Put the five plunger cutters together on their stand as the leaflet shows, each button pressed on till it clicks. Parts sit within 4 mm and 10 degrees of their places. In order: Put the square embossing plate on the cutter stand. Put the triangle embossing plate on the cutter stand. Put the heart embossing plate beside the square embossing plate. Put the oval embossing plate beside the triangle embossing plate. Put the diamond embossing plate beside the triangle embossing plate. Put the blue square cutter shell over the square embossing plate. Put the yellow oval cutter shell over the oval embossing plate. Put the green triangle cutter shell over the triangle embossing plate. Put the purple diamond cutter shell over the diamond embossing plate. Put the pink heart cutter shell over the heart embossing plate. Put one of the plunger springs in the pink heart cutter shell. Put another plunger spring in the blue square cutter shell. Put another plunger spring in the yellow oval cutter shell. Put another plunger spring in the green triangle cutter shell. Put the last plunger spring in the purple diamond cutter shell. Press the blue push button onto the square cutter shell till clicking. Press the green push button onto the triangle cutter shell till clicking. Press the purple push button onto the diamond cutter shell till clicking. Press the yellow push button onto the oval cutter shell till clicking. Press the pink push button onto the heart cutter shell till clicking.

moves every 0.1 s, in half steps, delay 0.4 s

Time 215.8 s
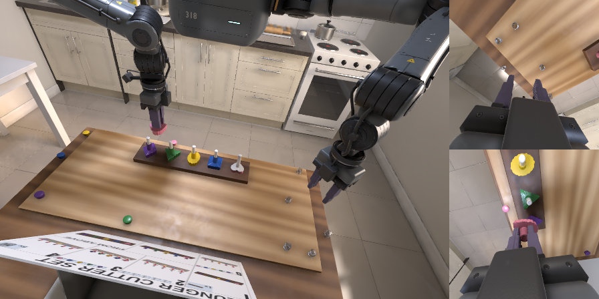C543 R464611395500600500485500401017e397513389 L581611335500600499449501586042e625508383

R601490476500464500500
R601494474500466500500
R603498475499466498500
R601504476499464498500e601498503
R599510476500464500500
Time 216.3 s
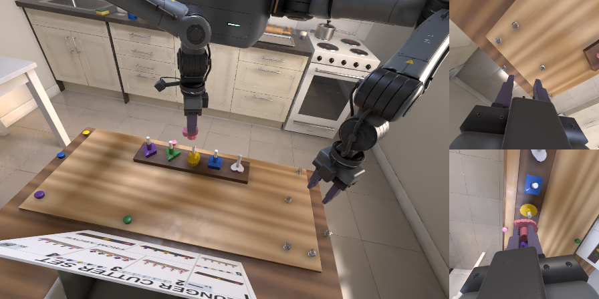C543 R495607388500600500523500403017e432507378 L581611336500600500449500586042e626509384

R585518478499470498500
R568524484498476499500e561526509
R541524490498482501500
R519520494500490500500
R505514496499494498500
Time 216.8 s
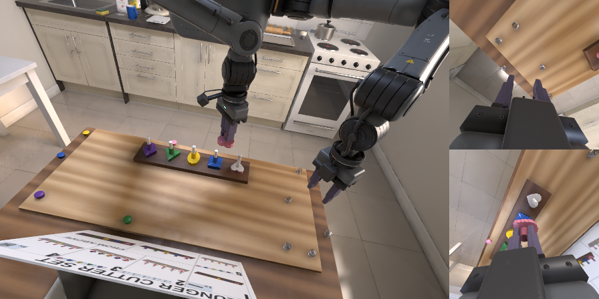C543 R524608381500600501555501416017e459508379 L581611336500600500449501586042e626509383

R502508499
R500504500
hold
hold
hold
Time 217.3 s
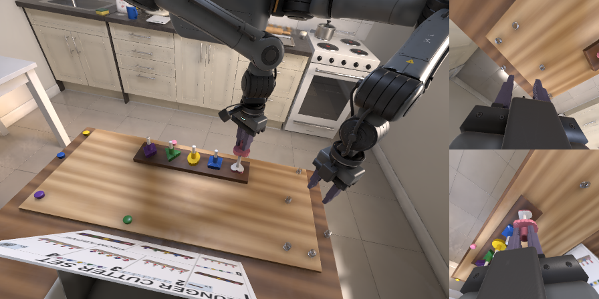C543 R531614379500600500565500424017e465512380 L581611336500600500449500586042e626509384

R499510498
R498522499501498502500
R498530501
R500534500
R499538498e500534500 Le500498500
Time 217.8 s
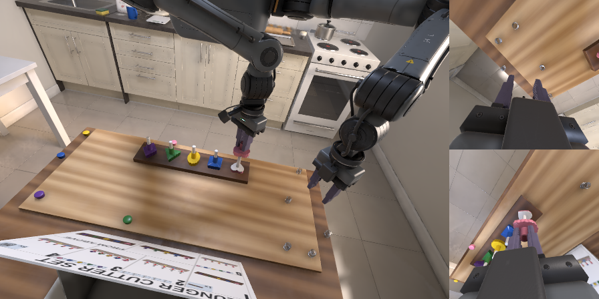C543 R531614379500600500565500424017e465512380 L581611336500600500449500586042e626509384

R500542500e498546501
R500542500e501544502
R500542500e501542504
R500538500e495546504
R500530500e493544504
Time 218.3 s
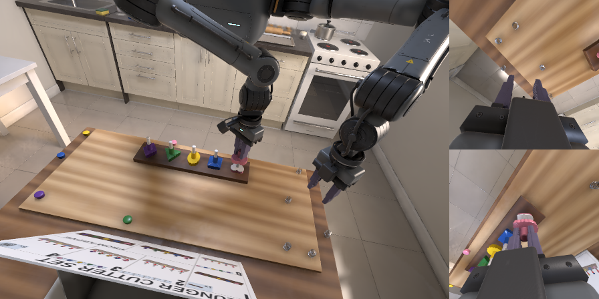C543 R531624378499600500566501424017e467519380 L581611336500600500449500586042e626509384

R500520500e493534504
R500512500e497520503
Re496510501
hold
hold
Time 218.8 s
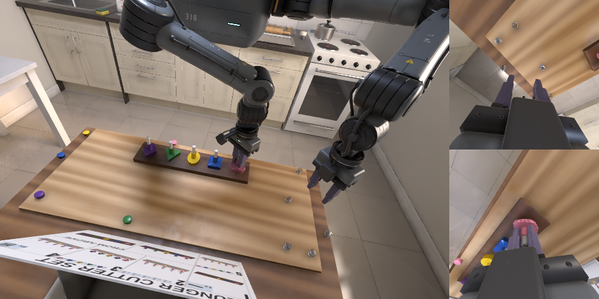C543 R531634379499600500565500424017e466533381 L581611336500600500449500586042e625508383

hold
R500500500500500500525
hold
hold
hold
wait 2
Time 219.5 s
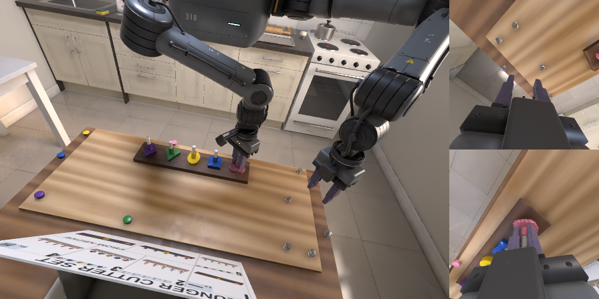C543 R531635379500600500565500424017e465534381 L581611336500600500449500586042e625509383

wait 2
R495480497500506500500 L506504494
R488458493500512500500 L517512488500502500500e505514503
R467442489500520500500 L530534481500506500500e504530501
R443436490500528500500e436454482 L542556473500508500500e497534497
R421442488500530500500e419442483 L545568468500510500500
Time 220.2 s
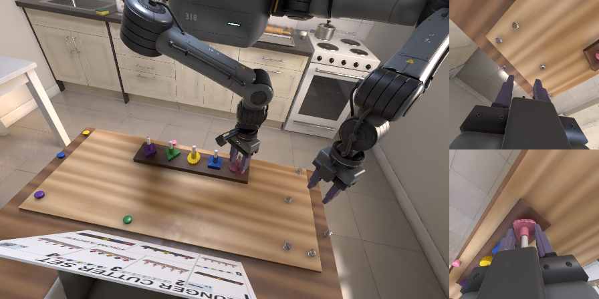C543 R531634379500600500565500424042e465533381 L581611336500600500450500586042e625509383

R409454490500532500500e417434488 L545572468500510500500
R404464494500534500500e411448496 L540572473500510500500e486540488
R401472497502532499500e401472503 L533564479498508501500e491542490
R399478497502532499500e398484510 L523546487498506501500e494532494
R398480495501532502500e401486517 L512526490e491514492
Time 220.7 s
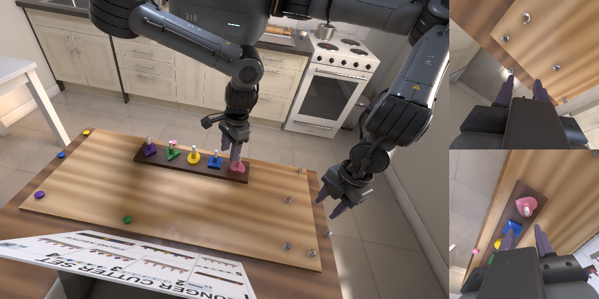C543 R516618376500600499545499411042e446520376 L591625329500600500455500590042e624517381

R396486496501532502500e407474524 L505514494e495508497
R397490498502532499500e411462529 L502508499e499504498
R398490500502532499500e409472536 L502506501e499500498
R396492500500534500500e408488542 Le501500498
R396496500500534500500
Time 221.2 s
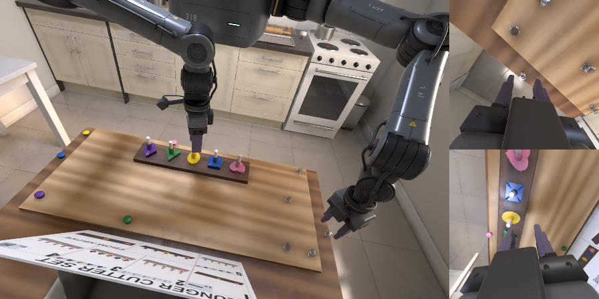C543 R491612374500600499518499402042e424514378 L598638325500600500461500592042e621524379

R396498500501532502500
R396498500501532502500
R398500500500532500500
R396502502500532500500e431498569
R394502503500532500500e440496570
